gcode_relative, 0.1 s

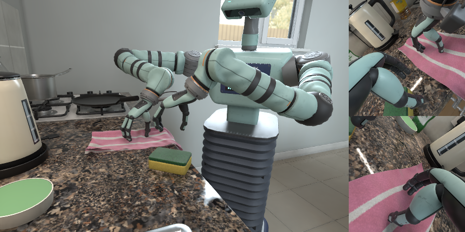R 492 -263 19, 3 0 -100, 90 -44 3, 49, tips 14 7 105, 18 69 105, 3 68 105. L 517 -131 80, -15 -12 -98, -49 87 -3, 46, tips 13 -10 105, 17 -68 105, 4 -69 105. Camera 1005 99 266, -87 -40 -28, -42 91 2

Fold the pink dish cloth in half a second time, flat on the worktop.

T1 G91 G1 X-4.2 Y-2.5 Z4.6 A1.1 B-0.8 C-1.4 S46.6
T1 M100 (thumb) -0.6 1.3 -0.2
T2 G91 G1 X1.5 Y-6.9 Z-1.8 A0.0 B0.0 C0.0 S45.5
